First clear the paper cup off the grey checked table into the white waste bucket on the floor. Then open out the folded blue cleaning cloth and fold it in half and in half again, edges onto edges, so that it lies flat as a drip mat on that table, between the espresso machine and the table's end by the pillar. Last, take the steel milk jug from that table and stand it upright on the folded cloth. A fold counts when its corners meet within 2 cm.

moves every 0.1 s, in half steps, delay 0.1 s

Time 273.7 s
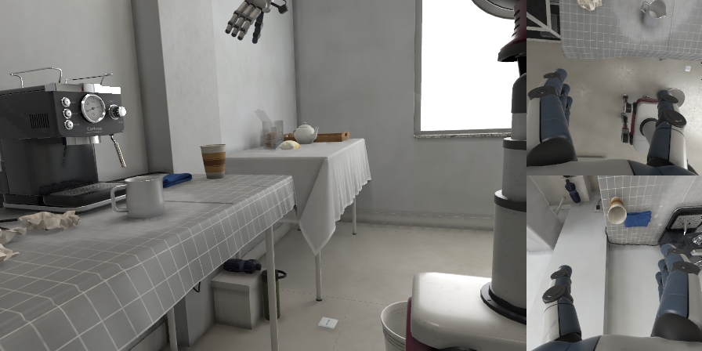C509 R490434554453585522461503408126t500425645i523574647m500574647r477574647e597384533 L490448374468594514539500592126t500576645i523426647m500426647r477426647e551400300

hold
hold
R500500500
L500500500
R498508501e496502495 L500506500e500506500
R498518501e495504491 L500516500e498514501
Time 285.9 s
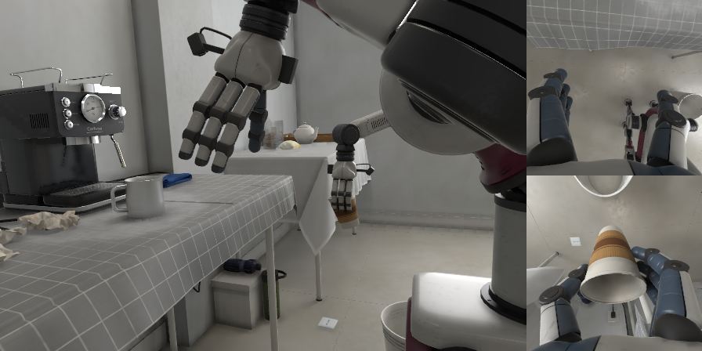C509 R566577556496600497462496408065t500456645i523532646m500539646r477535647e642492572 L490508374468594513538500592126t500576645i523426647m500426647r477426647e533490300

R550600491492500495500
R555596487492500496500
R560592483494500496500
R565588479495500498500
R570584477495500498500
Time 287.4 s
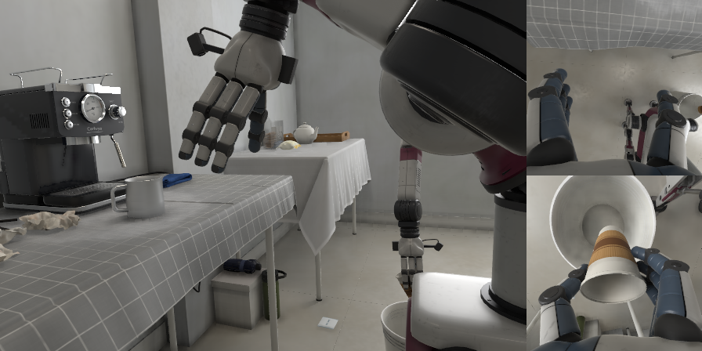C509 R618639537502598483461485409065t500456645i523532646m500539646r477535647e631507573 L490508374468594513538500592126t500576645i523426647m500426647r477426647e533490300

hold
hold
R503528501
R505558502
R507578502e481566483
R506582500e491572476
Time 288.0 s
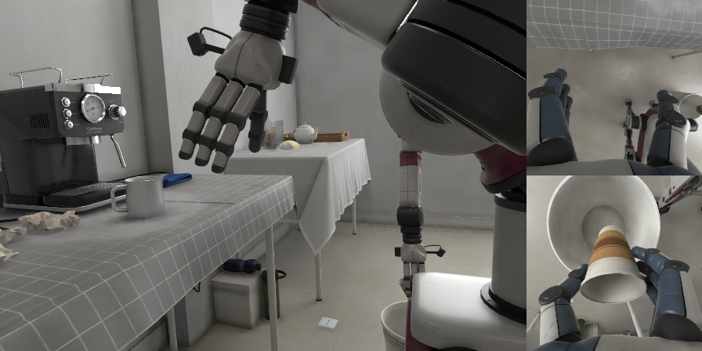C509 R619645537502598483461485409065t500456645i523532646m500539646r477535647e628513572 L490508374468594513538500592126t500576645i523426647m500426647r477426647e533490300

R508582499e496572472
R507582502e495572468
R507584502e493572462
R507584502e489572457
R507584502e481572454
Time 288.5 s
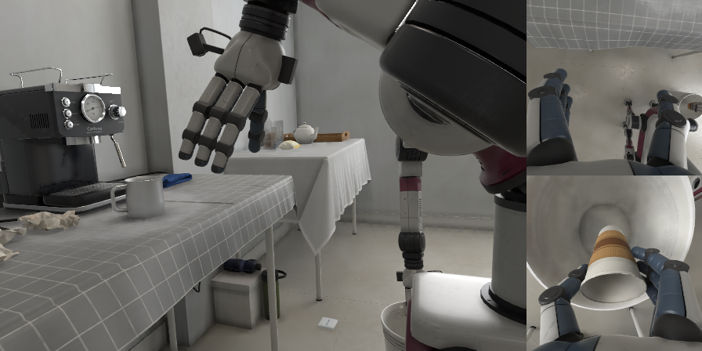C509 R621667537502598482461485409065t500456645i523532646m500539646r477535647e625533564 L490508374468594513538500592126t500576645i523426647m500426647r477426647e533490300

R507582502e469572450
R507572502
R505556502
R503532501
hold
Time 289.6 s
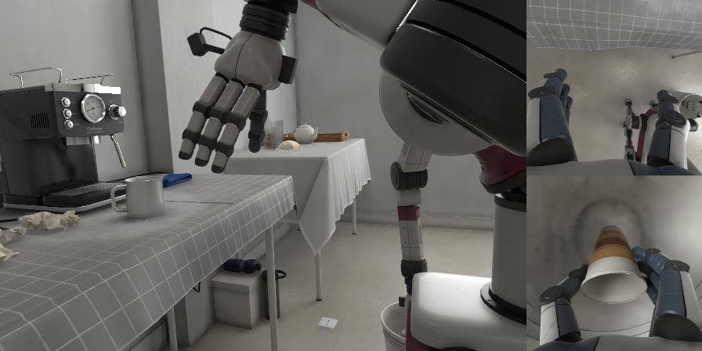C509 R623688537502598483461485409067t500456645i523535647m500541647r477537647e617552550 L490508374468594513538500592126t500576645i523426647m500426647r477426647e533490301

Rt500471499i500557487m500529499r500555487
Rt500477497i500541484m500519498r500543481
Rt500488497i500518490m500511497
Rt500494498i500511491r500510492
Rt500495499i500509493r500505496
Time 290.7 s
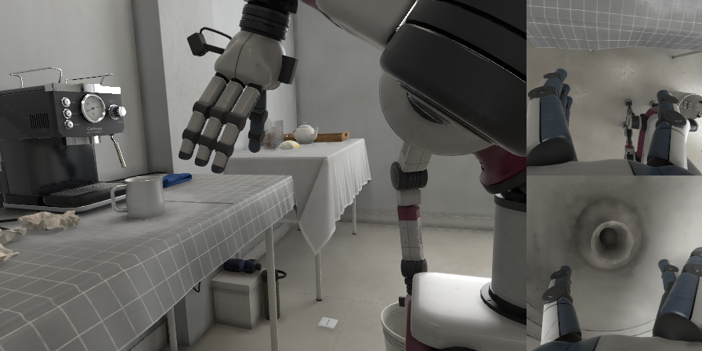C509 R623688537502598483461485409126t500425645i523603629m500574646r477602630e617552550 L490508374468594513538500592126t500576645i523426647m500426647r477426647e533490301

E464445
E450422
E448419
E461440
hold
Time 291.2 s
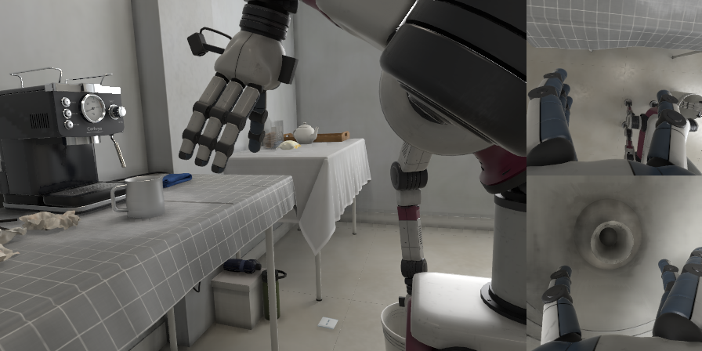C509 R623688537502599483461485409126t500425645i523603629m500574647r477602630e617552550 L490508374468594513538500592126t500576645i523426647m500426647r477426647e533490301

hold
hold
hold
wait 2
R498466501t500502500m500498500
R496430501t500510500m500490500
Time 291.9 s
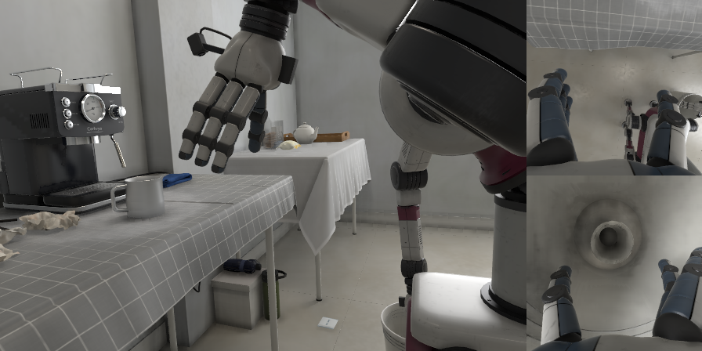C509 R623688537502598483461485409126t500425645i523603629m500574647r477602630e617552550 L490508374468594513538500592126t500576645i523426647m500426647r477426647e533490301

R494404502t500512500m500488500
R494392499t500511500m500489500
R493386500t500508500m500489500
R491384501t500507500m500489500
R488386503t500506500m500489500
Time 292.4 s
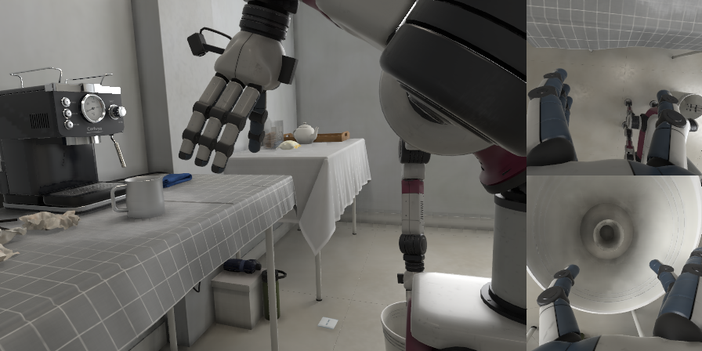C509 R621664538502599484461486409104t500438646i523603629m500559647r477602630e628530565 L490508374468594513538500592126t500576645i523426647m500426647r477426647e533490300

R480390506t500506499m500489499
R465396512500500500500t500507499m500489500
R451402517t500508499m500488500
R437410524503500501500t500508499m500488500
R427418528503500501500t500509500m500488500
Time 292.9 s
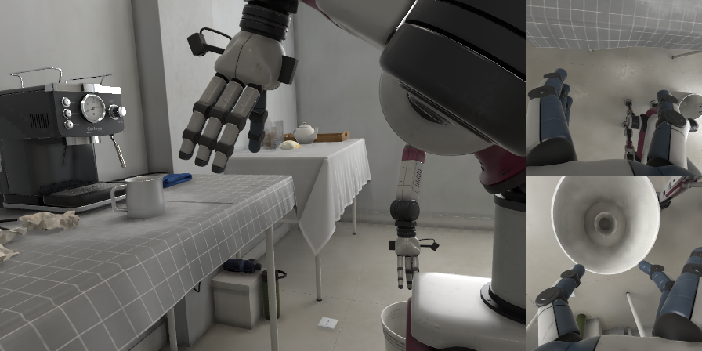C509 R615638540502599484461486409080t500446645i523603629m500544647r477602630e636506572 L490508374468594513538500592126t500576645i523426647m500426647r477426647e533490301

R424422530503500501500t500509500m500488500
R422422532503500501500t500509500m500488500
R421420530503500501500t500509500m500488500
R422418527504500502500t500512500m500495500
R427416524506500501500t500512500m500496500
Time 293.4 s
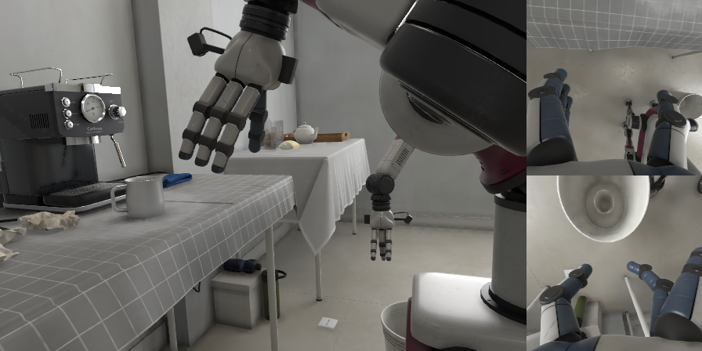C509 R594615548501599487461489408048t500458645i523603629m500525647r477602630e642496572 L490508374468594513538500592126t500576645i523426647m500426647r477426647e533490301

R430412521506500501500t500512500m500498500
R432408518505500504500t500512500
R434406514505500504500t500502500m500495499
R437404511505500504500t500509497i500497502m500483494r500498502
R441402506506500505500t500503500i500499500m500499500r500500499
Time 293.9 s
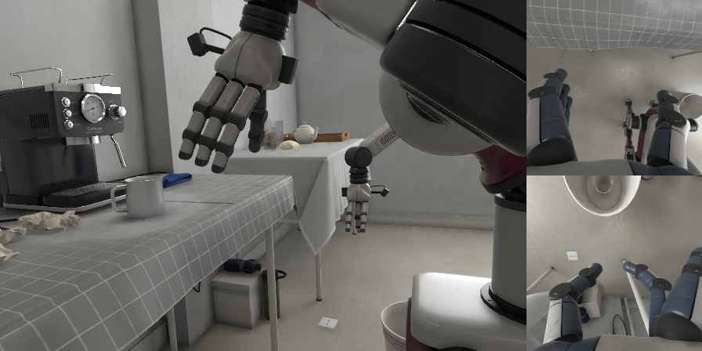C509 R576591553499600492462492408029t500473645i523603629m500520647r477602630e643493572 L490508374468594513538500592126t500576645i523426647m500426647r477426647e533490301

R445400501506502505500t500509498i500499501m500491497r500499501
R449398496506502505500t500500501i500502498m500509503r500502498
R451396492505500507500t500501501r500504497
R454394493506500508500r500503497
R456394492507500507500
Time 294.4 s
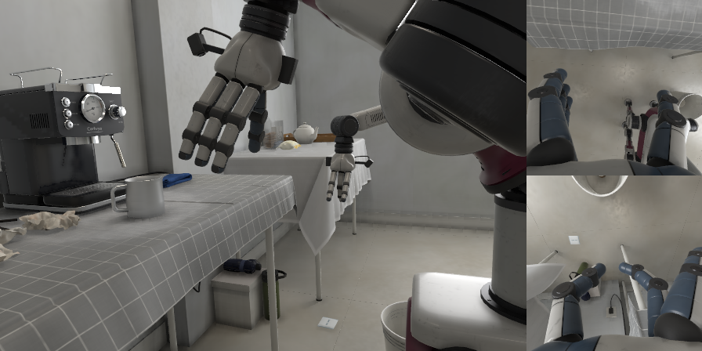C509 R562565553493600497462495408021t500478644i523601631m500517646r477601631e641491572 L490508374468594513538500592126t500576645i523426647m500426647r477426647e533490301

R454394490507500507500i500502498
R453396488506500508500i500502498
R453396488506502508500e449490511
R445400487506502508500i500505496e434492514
R435410486506500508500
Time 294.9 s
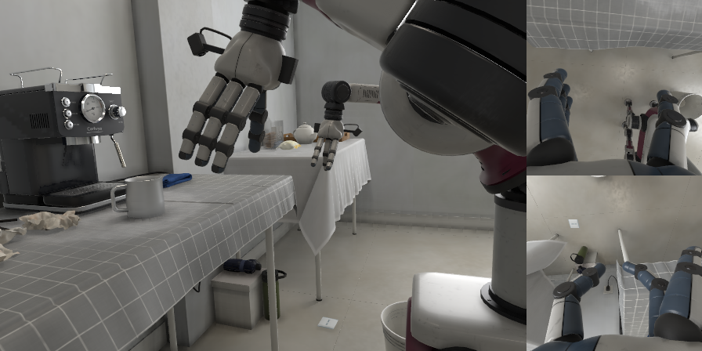C509 R550537551486599504462498408024t500478645i523597634m500520647r477603629e633488575 L490508374468594513538500592126t500576645i523426647m500426647r477426647e533490301

R420420487506500508500
R409432487504500509500
R399452487505500511500i500502498
R393468486505500511500e402492495
R389484486502500511500e402498487
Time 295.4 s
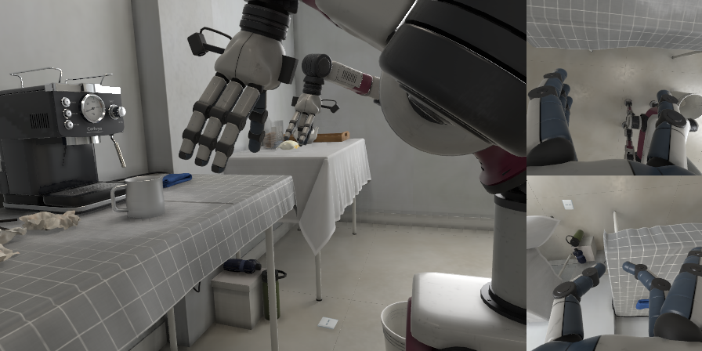C509 R529518547478597508462499408024t500478645i523601630m500520647r477603629e609484577 L490508374468594513538500592126t500576645i523426647m500426647r477426647e533490301

R386496486502500511500i500502498e405500482
R387502488503500512500e409500477
R387504488503500512500i500503497
R387506488502500511500
R387504488503500512500
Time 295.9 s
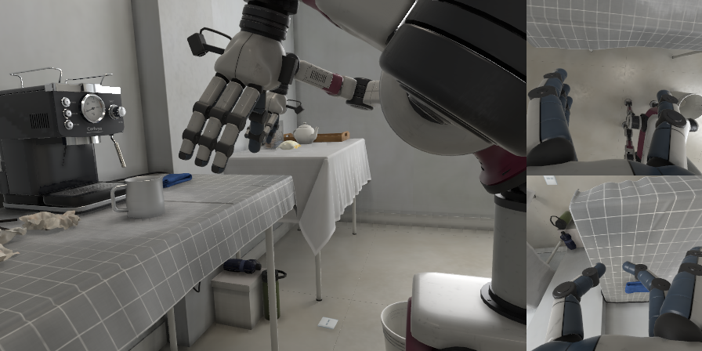C509 R499516544471595510462498408024t500478645i523601631m500520647r477603629e584484572 L490508374468594513538500592126t500576645i523426647m500426647r477426647e533490301

R387506488503500512500e422504461
R386506489503500512500e422508457
R386508489502500511500e422504449
R386506489503498512500e425500444
R387504488503498512500e428498438
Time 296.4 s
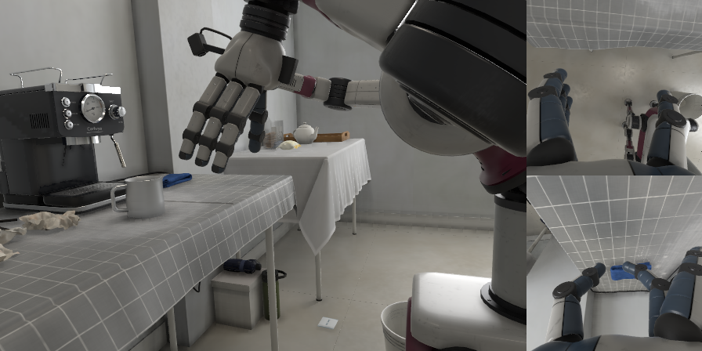C509 R469517541463592512462497408024t500478645i523601631m500520647r477603629e562483560 L490508374468594513538500592126t500576645i523426647m500426647r477426647e533490301

R387504488503500512500e428500430
R386506489503500512500e427498422
R388506489503500512500e428496409
R406502490502500511500e438494407
R428502491504500509500
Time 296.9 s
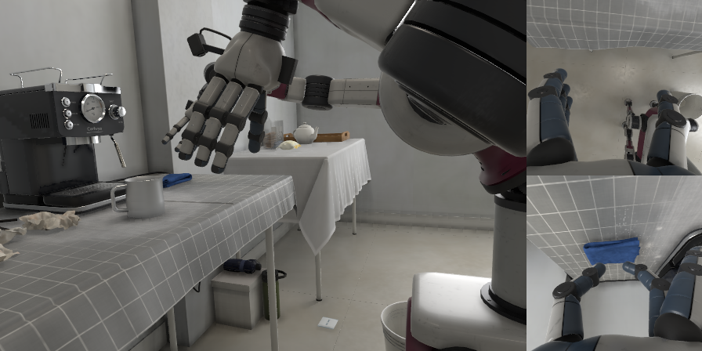C509 R439518537456589513463495407024t500478645i523601631m500520647r477603629e542482540 L490508374468594513538500592126t500576645i523426647m500426647r477426647e533490301

R460504498
R484502501
hold
hold
R482520502504500509500
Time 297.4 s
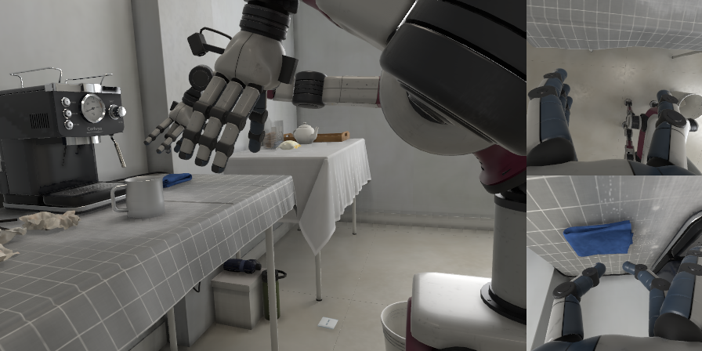C509 R430518536453587514463495407024t500478645i523601631m500520647r477603629e536481527 L490508374468594513538500592126t500576645i523426647m500426647r477426647e533490300

R466540504509500516500
R455556504512500521500
R449558503514500524500
R461558503511500519500
R476554504506500513500
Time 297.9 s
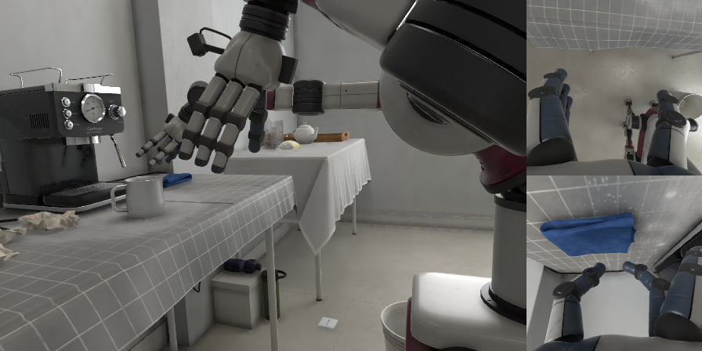C509 R421528537441578521463497407024t500478645i523601631m500520647r477603629e534488525 L490508374468594513538500592126t500576645i523426647m500426647r477426647e533490300

R489546502
R497540502
R500524500
hold
hold
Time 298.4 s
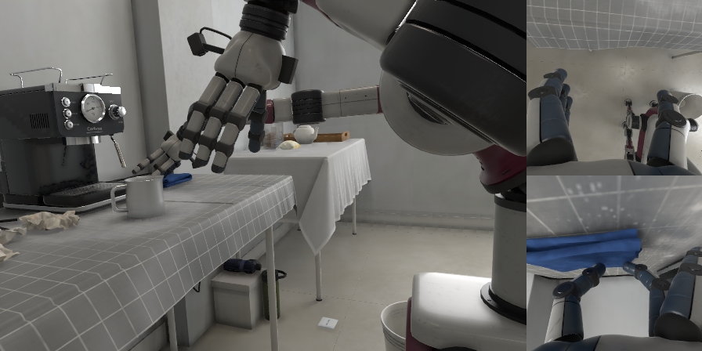C509 R418539538437574523463498407024t500478645i523601631m500520647r477603629e534494524 L490508374468594513538500592126t500576645i523426647m500426647r477426647e533490300

hold
R500504500
R498506501
R500508500
R500508500e499512496
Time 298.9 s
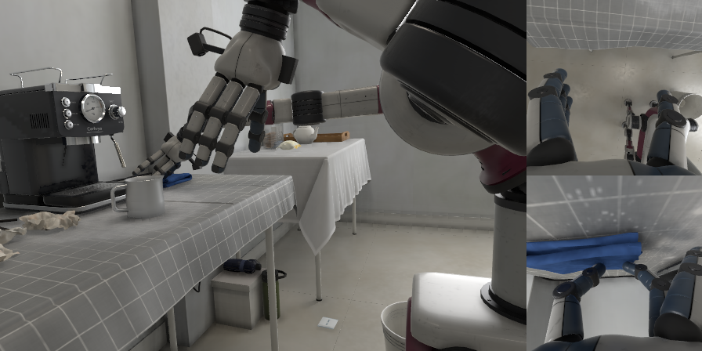C509 R417540537437574523463498407024t500478645i523601631m500520647r477603629e534494524 L490508374468594513538500592126t500576645i523426647m500426647r477426647e533490300

R500508500e499512496
R500508500e499506498
R500510500e500504500
R500512500e499506498
R500500500t500499500m500501500
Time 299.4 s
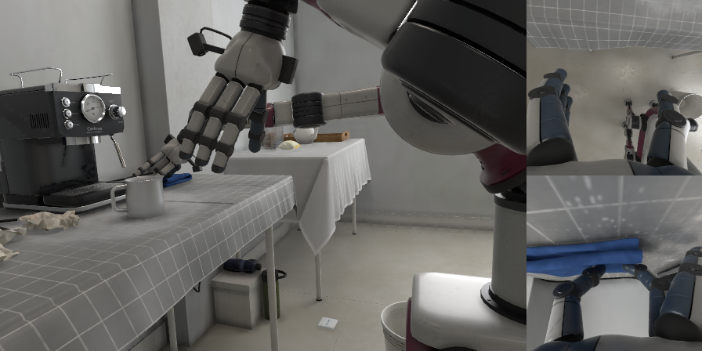C509 R418541537437574523463498407024t500478645i523601631m500520646r477603629e534496523 L490508374468594513538500592126t500576645i523426647m500426647r477426647e533490300

hold
hold
hold
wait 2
Rm500502501
R503502498499500498500
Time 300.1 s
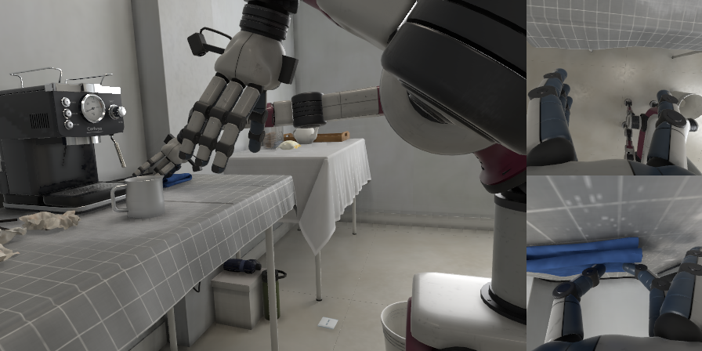C509 R418541537437574523463498407024t500478645i523601631m500520646r477603629e534496523 L490508374468594513538500592126t500576645i523426647m500426647r477426647e533490300

R515502490497500492500
R525502480495500486500t500499501
R537502472492502481500
R541500467491502480500
R544500465490500478500
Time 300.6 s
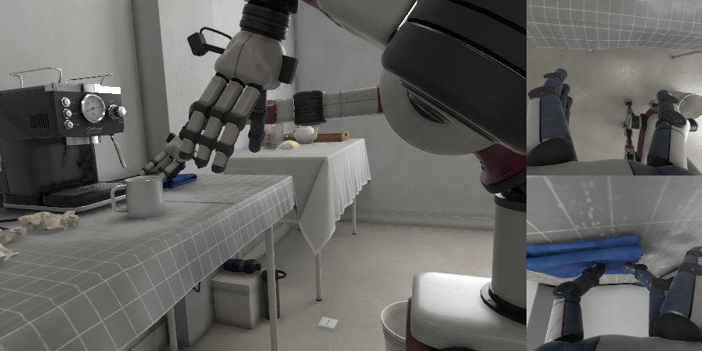C509 R424541533445581521463498407024t500478645i523601631m500520647r477603629e535494526 L490508374468594513539500592126t500576645i523426647m500426647r477426647e533490300

R544500462491500477500
R544502462491500477500m500502500
R545502459490500478500e501498504
R547502458489500476500
R546502454489500476500
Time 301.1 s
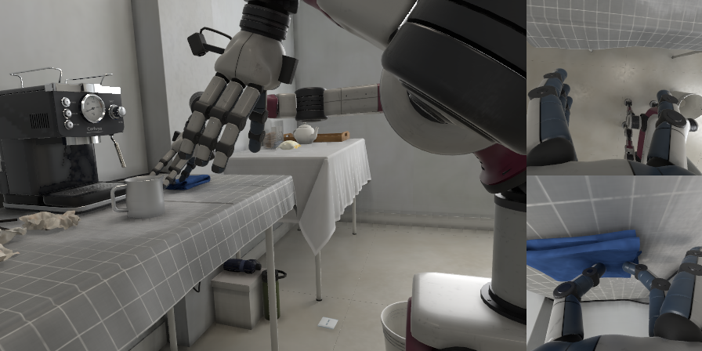C509 R436541523461591514462498407024t500478645i523601631m500520646r477603629e536492529 L490508374468594513538500592126t500576645i523426647m500426647r477426647e533490300

R545500452490500478500
R545502452491500480500
R543502453493500478500t500499500m500502501e497504492
R545502452493500478500
R544502451491500480500
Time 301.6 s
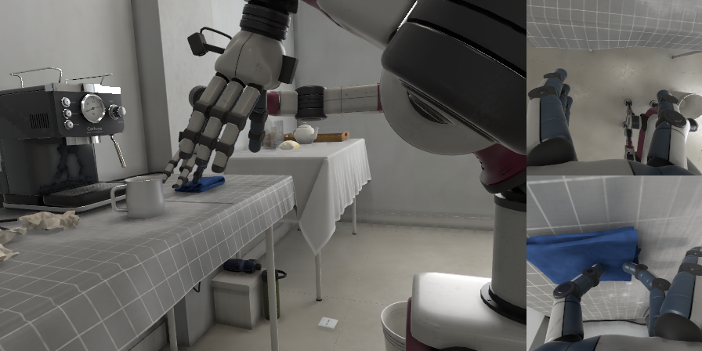C509 R448541511478597507462498408024t500478645i523601631m500520646r477603629e536491529 L490508374468594513538500592126t500576645i523426647m500426647r477426647e533490300

R543502453492500481500t500498500
R543502453492500481500
R542502452492500481500e497508492
R542502455492500481500m500503501e497510492
R534502462493500486500e495508493
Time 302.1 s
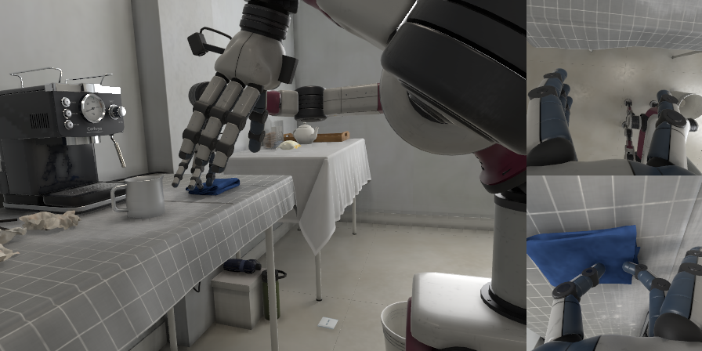C509 R459541498494600500462498408025t500478645i523601631m500520646r477603629e536491528 L490508374468594513538500592126t500576645i523426647m500426647r477426647e533490300

R520502479496500491500
Rt500499500
R501504497
hold
hold
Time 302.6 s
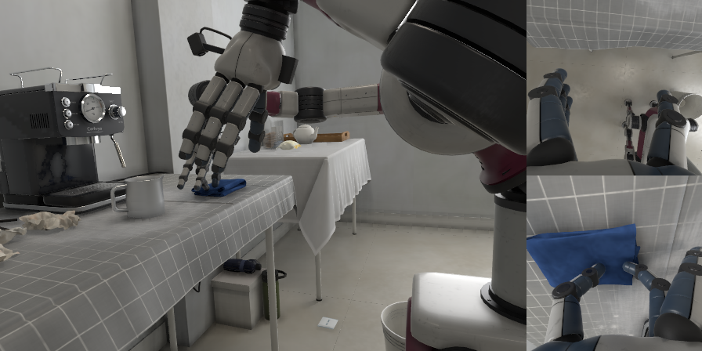C509 R463541495499600498461498408025t500478644i523601631m500520647r477603629e535492527 L490508374468594513538500592126t500576645i523426647m500426647r477426647e533490300

Rt500499501
R499500498
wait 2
Rt500501501i500502498m500500501
Rt500505500m500496500
Rt500506500m500495500
Rt500506500m500494500
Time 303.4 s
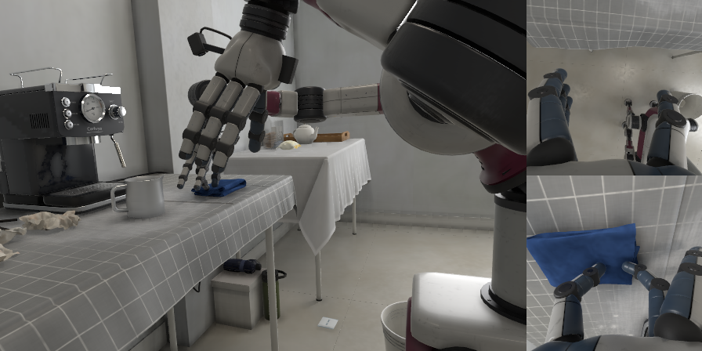C509 R463540495499600498461498408022t500479645i523600632m500519647r477603629e535492527 L490508374468594513538500592126t500576645i523426647m500426647r477426647e533490300

Rt500506500m500494500
Rt500506500m500494500
Rt500503499m500496499
Rt500513495i500501499m500481492r500496503
Rt500522490i500498502m500469483r500494505
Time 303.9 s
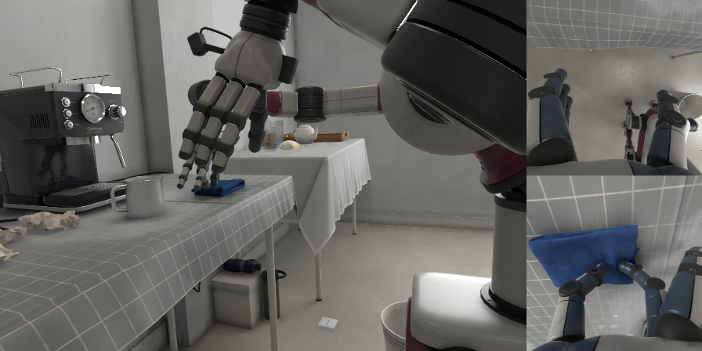C509 R463540495499600498461498408011t500485646i523600632m500514647r477603629e535492527 L490508374468594513538500592126t500576645i523426647m500426647r477426647e533490300

Rt500522489i500495504m500470483r500494505
R500502500t500517491i500493505m500477487r500494505
Rt500515493i500493505m500480490r500494505
Rt500513494i500493505m500482491r500493505
Rt500512495i500493504m500484493r500493504
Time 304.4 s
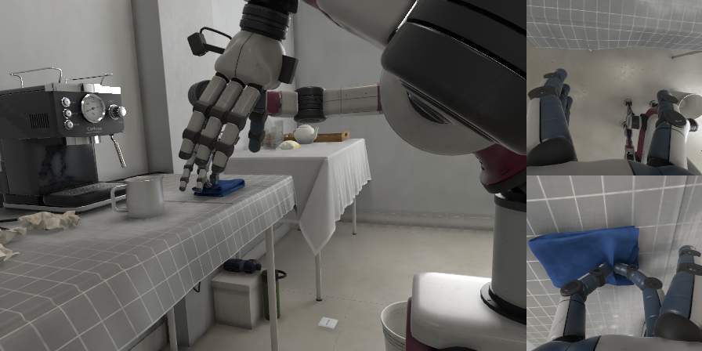C509 R463541495499600498461498408000t500489644i523592638m500507644r477594636e535492527 L490508374468594513538500592126t500576645i523426647m500426647r477426647e533490300

R502488503m500485493r500493504
R504470509t500511495m500486493r500493504
R507460517i500495502m500486494r500493504
R507462522t500510496i500494503m500487495r500493504
R507478517t500509496i500494503m500488495r500493503
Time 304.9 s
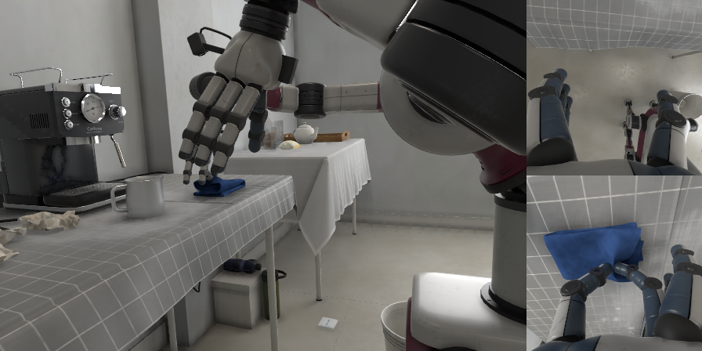C509 R464534497499600498461498408000t500489644i523583642m500507645r477583642e536489529 L490508374468594513538500592126t500576645i523426647m500426647r477426647e533490300

Ri500495502
R501498502t500509497m500490496
Rt500508497
R500500500m500491496
Rt500507497m500492497
Rt500506497m500493497
Rt500506498i500501500m500494498r500501500
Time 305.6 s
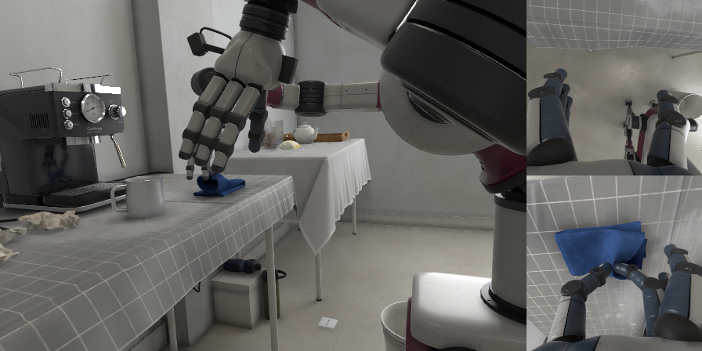C509 R464532499499600498461498408001t500489645i523577645m500507645r477577645e537487530 L490508374468594513538500592126t500576645i523426647m500426647r477426647e533490300

Rt500505498i500502499r500502500
Ri500503499m500495498r500503499
Ri500503499r500503499
Ri500504498m500496498r500503498
R502490506497500502500t500504499i500504498m500496499r500504498
R506470515491500504500i500505498r500504497e512498521
R513454533485500506500t500504498i500504498r500504498e523496540
R522450550481500508500t500504498e536496560
